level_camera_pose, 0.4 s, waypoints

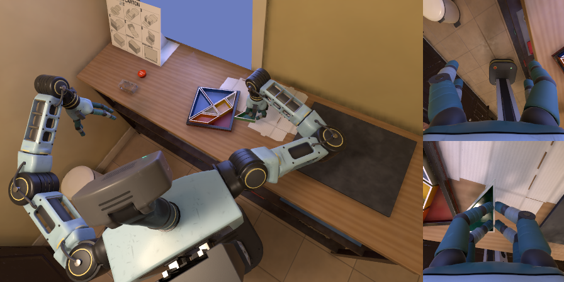R 71 868 519, 1 100 0, 95 -1 -30, 0, tips 18 -6 130, 19 7 131, -19 7 130, -19 -6 130. L -560 694 433, 0 100 0, 88 0 47, 112, tips 19 66 131, 19 -66 131, -19 -66 131, -19 66 131. Base. Camera 963, -13 90 42, 99 15 0
R518717380501600500595499470000t500500500i500500500m500500500r500500500 L360673358500600500588500547112t500500500i500500500m500500500r500500500 B500500500

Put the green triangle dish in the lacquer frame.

R493719384499600500597500475000t500528481i500457460m500460463r500541463
